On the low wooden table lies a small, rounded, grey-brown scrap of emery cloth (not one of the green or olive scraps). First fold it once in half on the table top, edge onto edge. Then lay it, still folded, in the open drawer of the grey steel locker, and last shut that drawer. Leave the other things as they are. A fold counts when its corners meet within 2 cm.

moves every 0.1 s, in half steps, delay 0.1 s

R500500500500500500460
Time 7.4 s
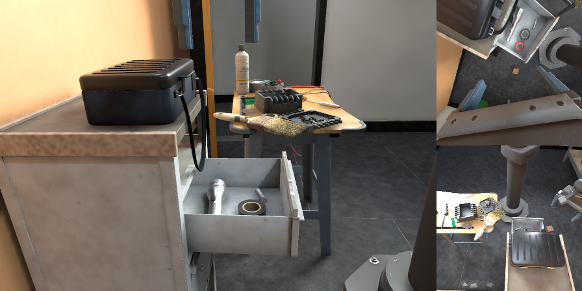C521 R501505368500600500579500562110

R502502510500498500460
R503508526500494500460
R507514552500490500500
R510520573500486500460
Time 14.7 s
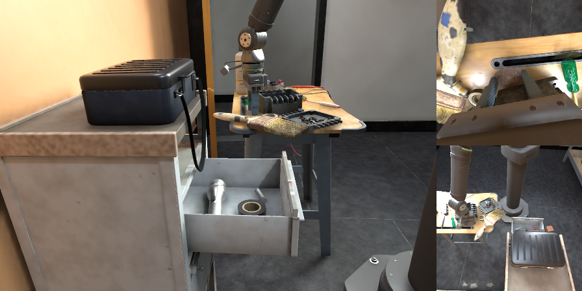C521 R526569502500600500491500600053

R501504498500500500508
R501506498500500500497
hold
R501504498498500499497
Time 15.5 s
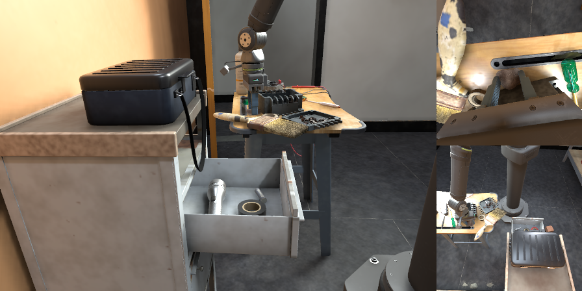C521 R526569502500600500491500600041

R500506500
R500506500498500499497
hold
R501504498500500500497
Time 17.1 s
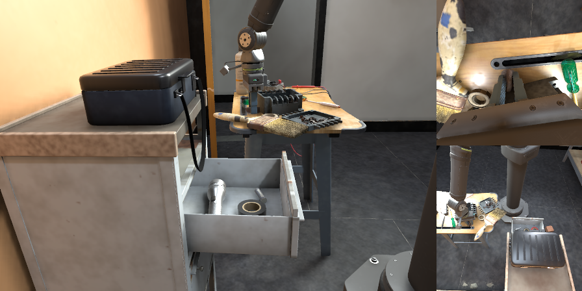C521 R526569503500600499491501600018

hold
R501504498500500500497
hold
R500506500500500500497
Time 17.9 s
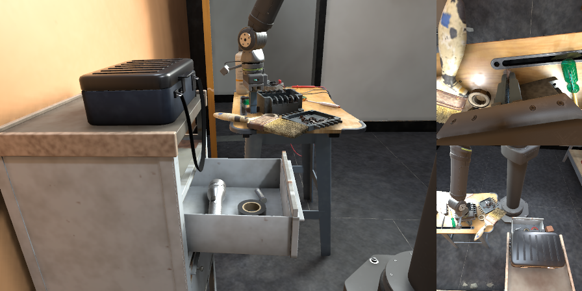C521 R526569502500600500491500600004

hold
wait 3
R500504500500500500497
hold
hold
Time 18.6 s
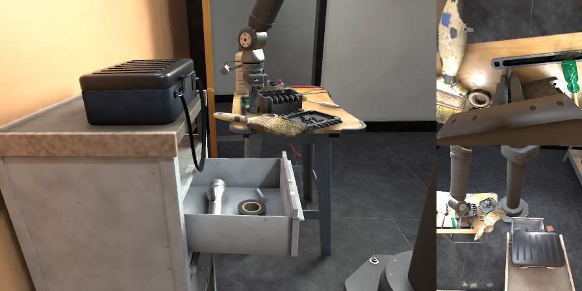C521 R526569502500600500491500600009

R500500500498498499519
R500496500
R500496500500500500500
R500494500
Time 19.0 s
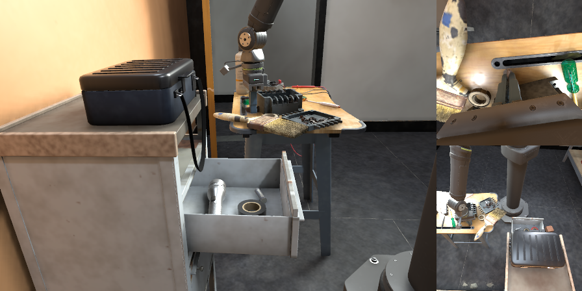C521 R526569502500600499490501600010

R500490500
R500488500
R500488500
R500490500
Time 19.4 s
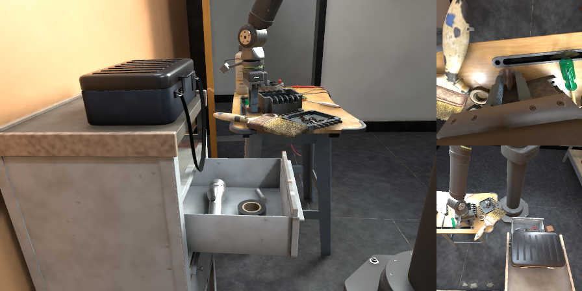C521 R526567502500600499491501600028

hold
hold
R500500500
hold
R500500500500500500472
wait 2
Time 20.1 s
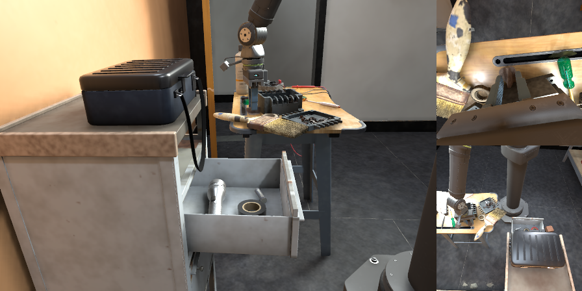C521 R526566502500600499491501600028

hold
hold
hold
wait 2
R499500497510504498500
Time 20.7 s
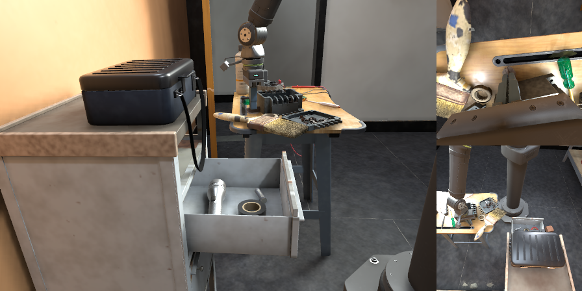C521 R526566502500600499491501600002

R497498496520508496500
R495498491529512494500
R495496491537516493500
R493496488545516494500
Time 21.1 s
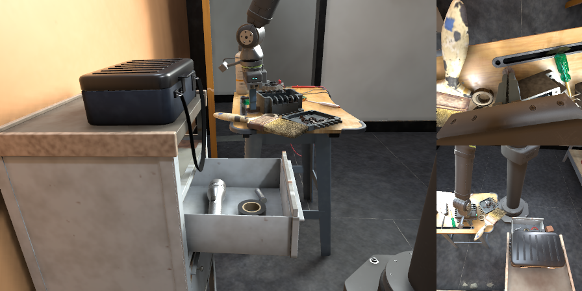C521 R525566501504599514497486599002

R492494489546516495500
R491492487547518498500
R493492488547518500500
R493492488544514501500
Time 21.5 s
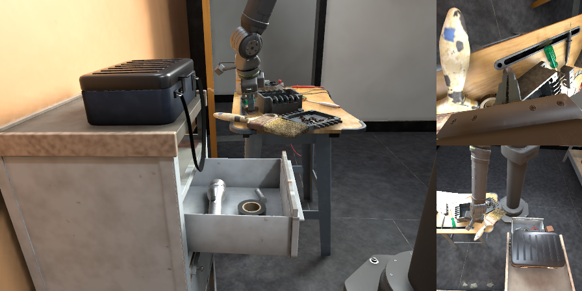C521 R524564498510589544508456589002

R490492489541512502500
R492494489530510501500
R496500489520506500500
R499504488
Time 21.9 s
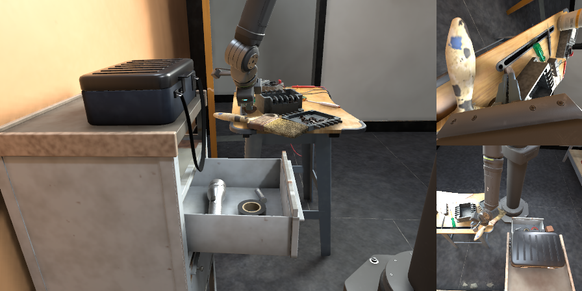C521 R522563496514575564515434574002

R498508486
R496510485
R497512488
R497510488
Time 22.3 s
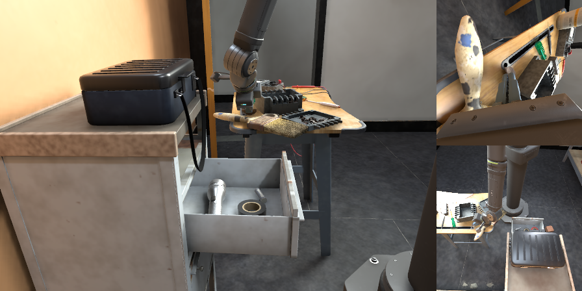C521 R522565493514575565515433573002

R497510488
R498506490
hold
hold
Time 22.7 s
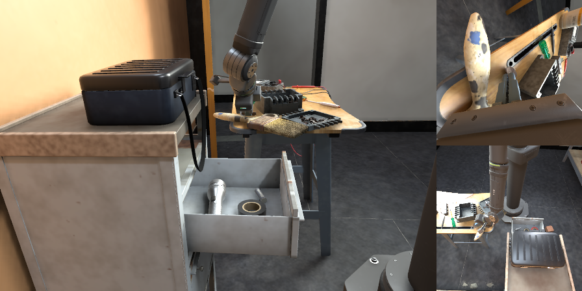C521 R521567491514575565515433573002

hold
R500498500500500500511
hold
R499498497
R499498497
R499496497
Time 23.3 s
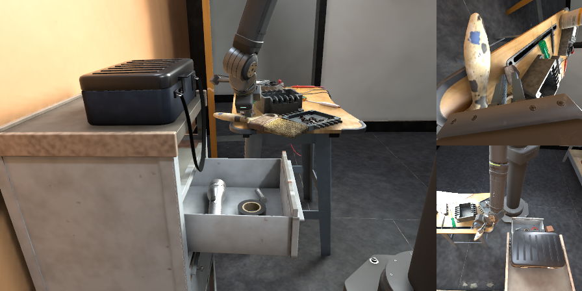C521 R521566491514575565515434573013

R499494497
R499484497
R500474500495496496500
R500478500480474482500
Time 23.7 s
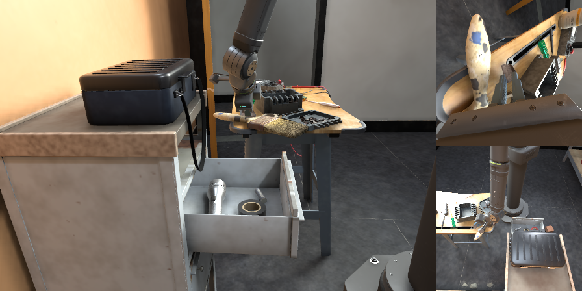C521 R521565490514575565515433573013

R501492498465452470500
R499498497458440467500
R502498496458438467500
R499498497462438473500
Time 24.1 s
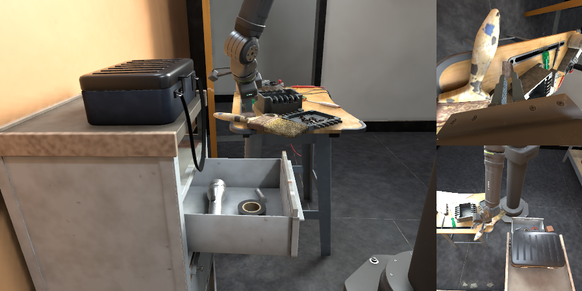C521 R521562490511585552481451585013

R498498499462438478500
R500498500464438483500
R501498498467440486500
R501498498468440489500
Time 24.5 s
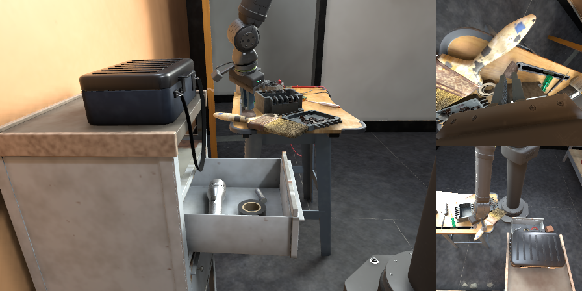C521 R521561489506595529434482573013

R499498497468438492500
R499496497469438496500
R499496497470442499500
R498498499477452502500
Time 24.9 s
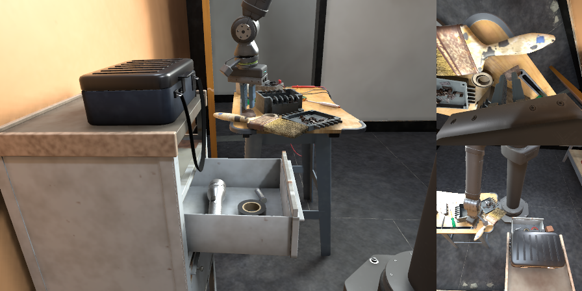C521 R521560489502600510408498540013

R501500498486466502500
R503500499493482501500
hold
hold
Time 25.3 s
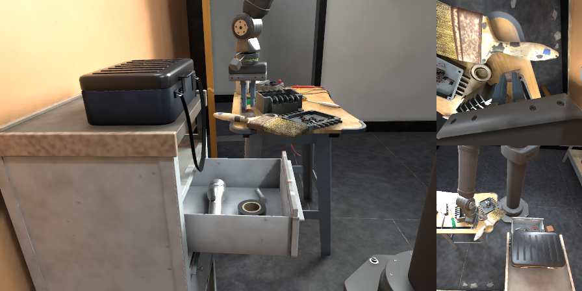C521 R521560489500600501402500520013

R501512507498494499504
R503524512498490499500
R504534511500492500500
R502532505
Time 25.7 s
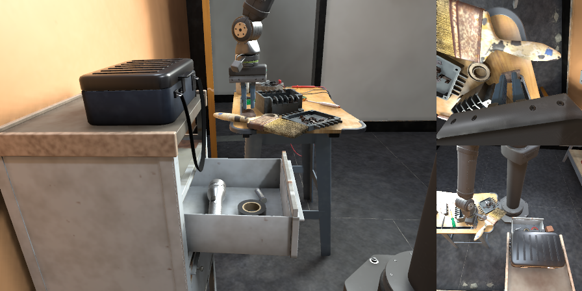C521 R521563490501600500401501516013

R501528503
R499516502
R500512500
R500508500
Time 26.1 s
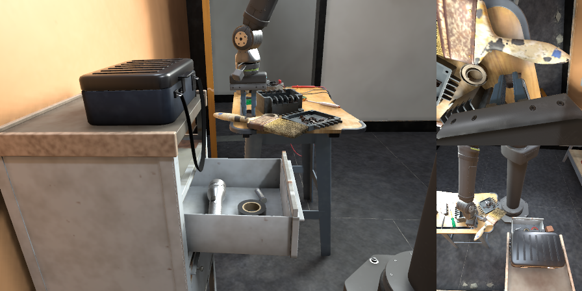C521 R521568491501600500401501515017

R500506500
R500506500
R499506497500502500500
R497506492500506500500
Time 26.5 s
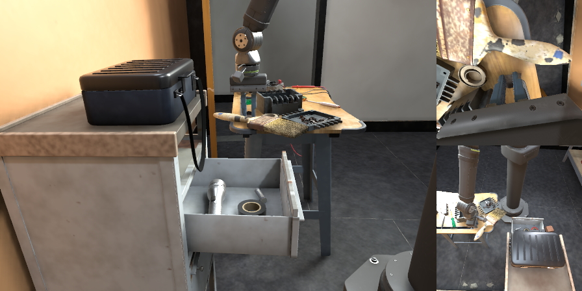C521 R521569491500600500401500515017

R496506489500508500500
R498504490498506499500
R499500493498504499500
R500494496
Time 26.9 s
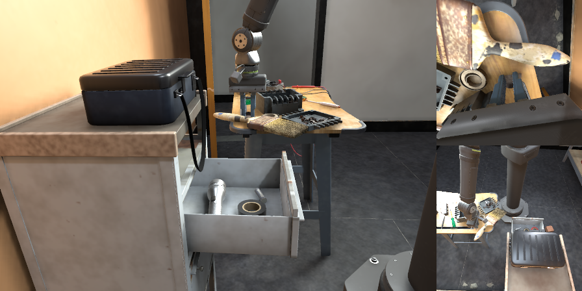C521 R521569490500600501402500519017

R501482498
R502476501
R502482510
R503494517
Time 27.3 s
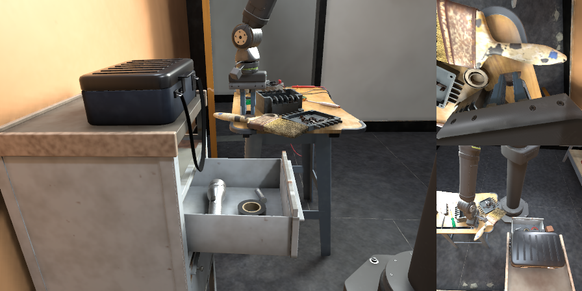C521 R521566489500600500402500520017

R502506514
R500518504
R500518500
R500514500
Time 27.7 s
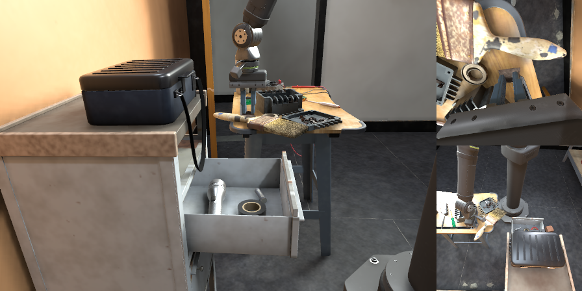C521 R521567492500600500402500520017

R500508500
R500508500
R500508500
hold
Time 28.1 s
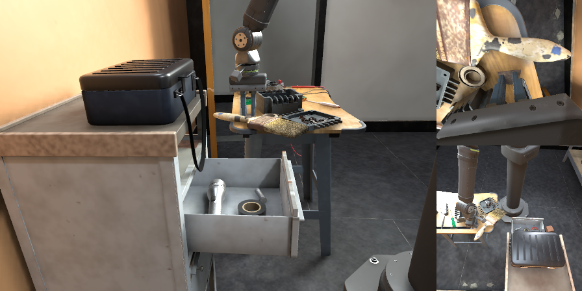C521 R521569492500600500402500520017

R500504500
R500496500
R500486500
R500476500
R500480500
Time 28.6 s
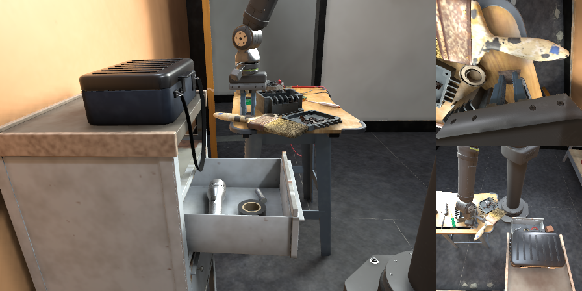C521 R521567492500600500402500520017

hold
hold
R500500500500500500539
hold
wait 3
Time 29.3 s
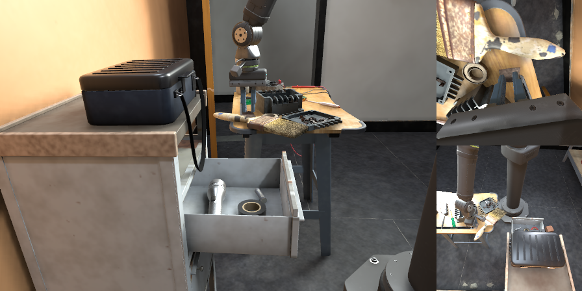C521 R521565492500600500402500520025

hold
hold
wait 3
R497508496500510500500
R494514493500520500500
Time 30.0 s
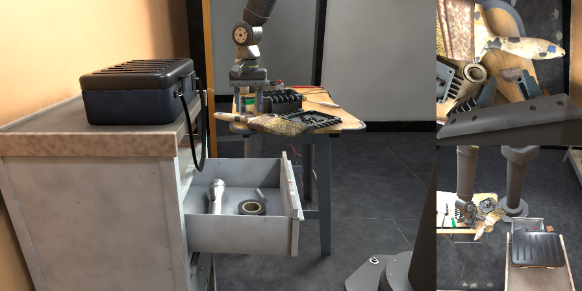C521 R521565492500600500402500520056

R496518494500516500500
R499518497
R501514498
R498508499
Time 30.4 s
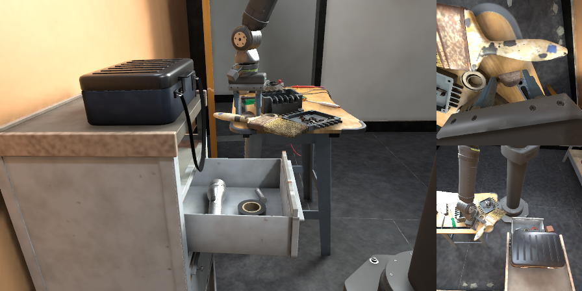C521 R520569491500600500404500530056

hold
R500502500
hold
hold
R500502500501500498484
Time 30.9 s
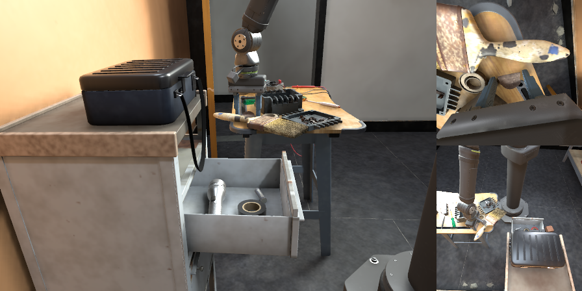C521 R520570490500600500404500529056

hold
hold
hold
hold
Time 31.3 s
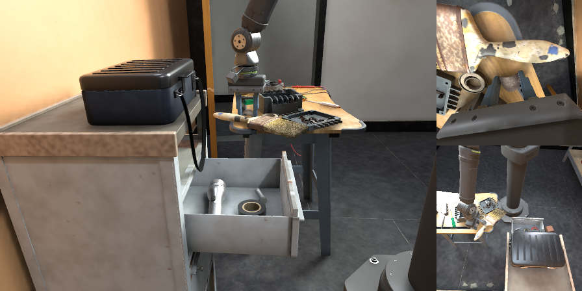C521 R520570491501600501404500530040

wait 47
R503484499
R503468499
R499460502
R500468500
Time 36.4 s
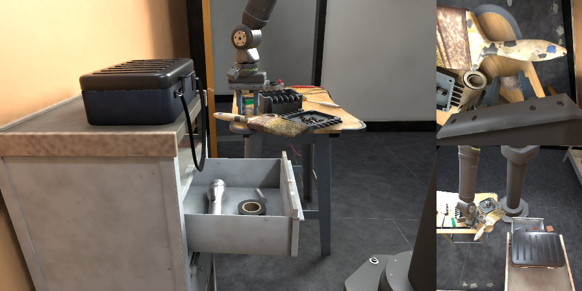C521 R520566490501600501404500530040

R500478500
R500490500
R500498500
hold
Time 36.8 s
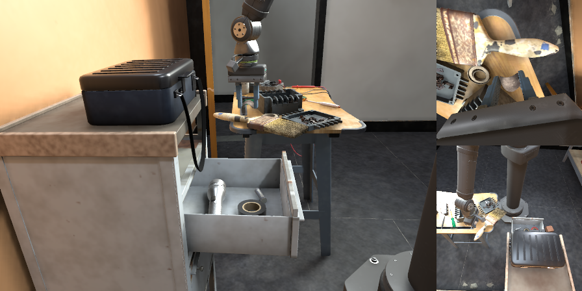C521 R520562490501600501404501529040

hold
R500484496
R497470488500504500500
R491464463500518500500
R487472434500534500500
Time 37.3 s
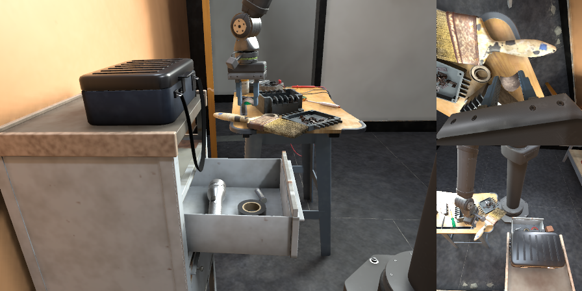C521 R520558489501600501405501530040

R482484407500548500500
R479496386500558500500
R477504376500562500500
R476506374500562500500
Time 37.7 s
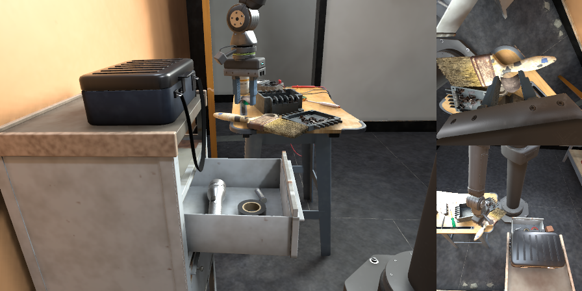C521 R517555471501600500419500559040

R477506376500562500500
R476504372500564500500
R477504376497562501500
R474506373497564501500
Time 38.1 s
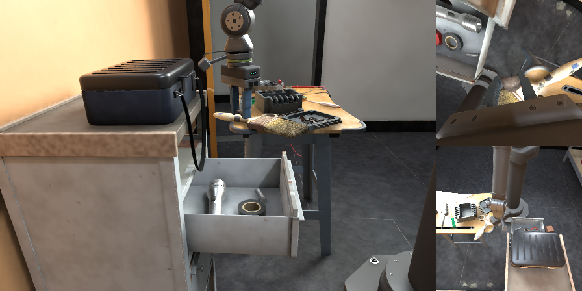C521 R512556445501600501453500588040

R476516382500566500500
R478530388500566500500
R484558413500548500500
R488584432498528499500
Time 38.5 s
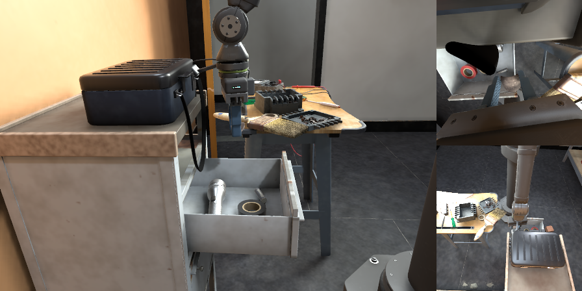C521 R507559420500600500498500600040

R493594463497512501500
R497586488499504502500
R500564500
R500542500
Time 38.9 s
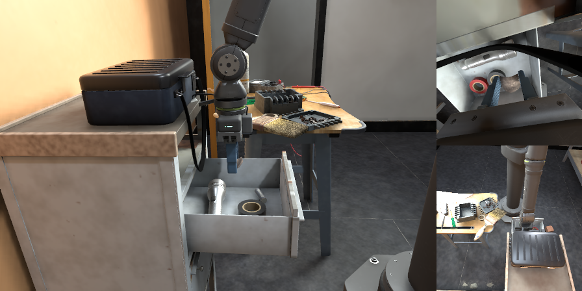C521 R505577411501600500512500599040

R500520500
R502510501
hold
hold
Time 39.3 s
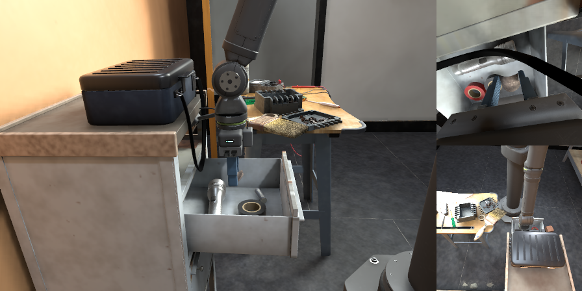C521 R505583410500600500512500599040

hold
R500512500
R500526500
R502534501
R502534501
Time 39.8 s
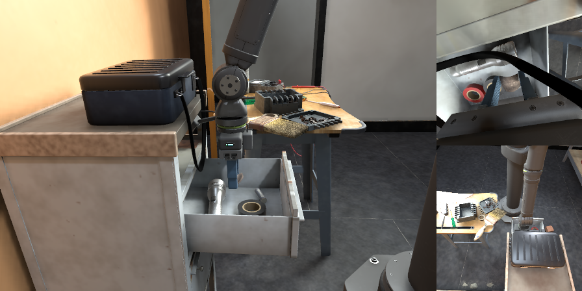C521 R505587411500600500512500599040

R500536500
R500534500
R500528500
R500522500
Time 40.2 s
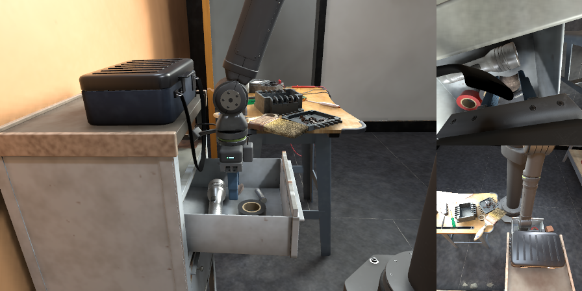C521 R505594411500600500512500599040

R500514500
R500508500
hold
hold
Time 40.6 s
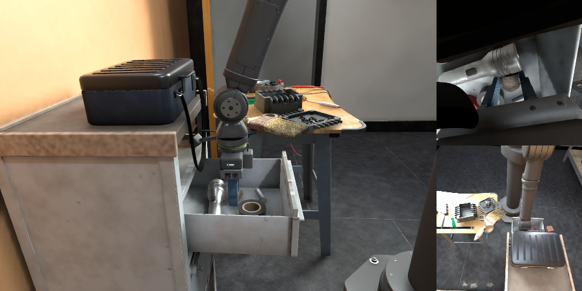C521 R505596411500600500512500599040

hold
R500500500500500500512
hold
hold
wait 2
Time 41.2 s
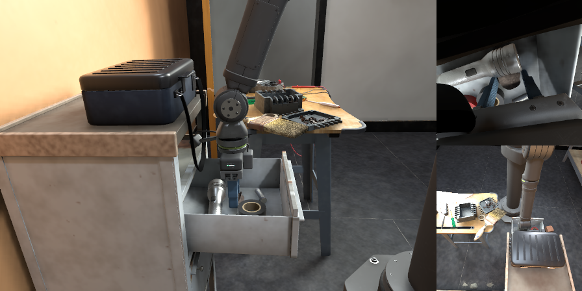C521 R505596411500600500512500599052

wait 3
R500484500
R500466500
R500444500
R503434499
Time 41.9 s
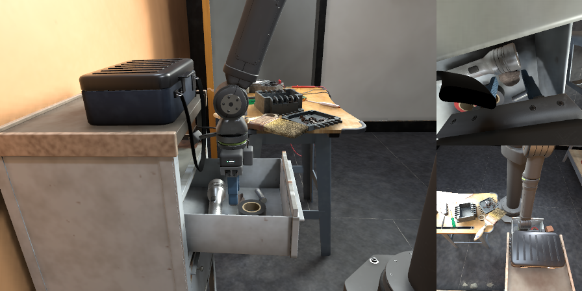C521 R505593411500600500512500599052

R500442500
R500462500
R500480500
hold
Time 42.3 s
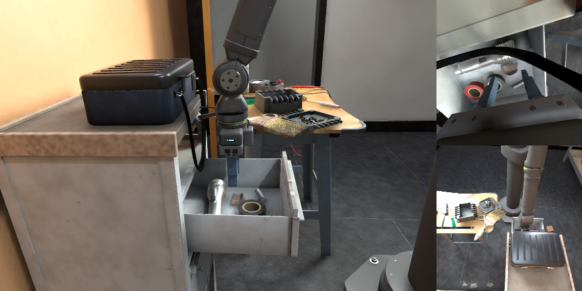C521 R505582411500600500512500599052

hold
R500500500
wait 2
R500482500500500500460
R500462500500500500460
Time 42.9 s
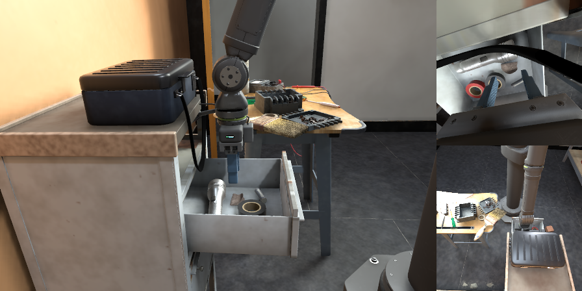C521 R505580411500600500512500599052

R503434499500500500460
R512424497499500502500
R539434487499498511465
R563460479500498518500
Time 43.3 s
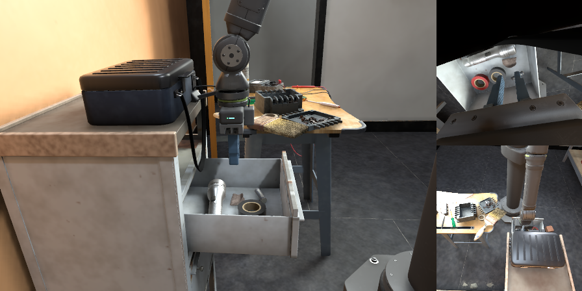C521 R506569410499600499512501599013

R556482480500500518500
R535494488499500511500
R521502492499500506500
R521502492499500506500
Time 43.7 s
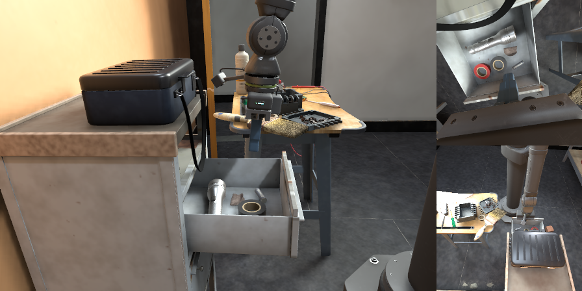C521 R517563407488599499511502599000

R524502496501500507500
R521502497501500507500
R520502490499500506500
R521502488497500505500
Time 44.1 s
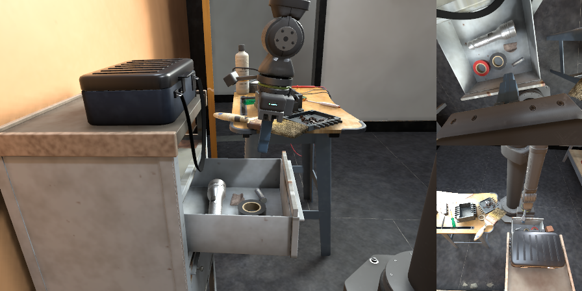C521 R521564406483599499511502599000

R539502483498500510500
R568504477496498518500
R586510472496498527500
R589518471495498529500
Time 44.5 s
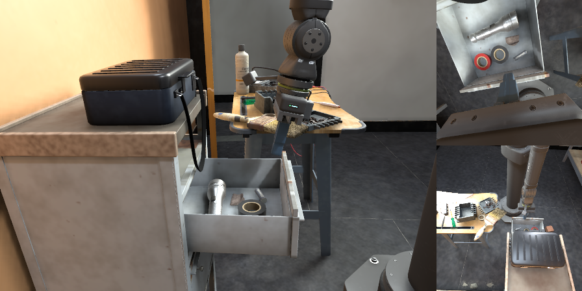C521 R530564402475597498510505599000

R575538473494496531500
R549564481494496532500
R518584491496496531500
R493586497497496530500
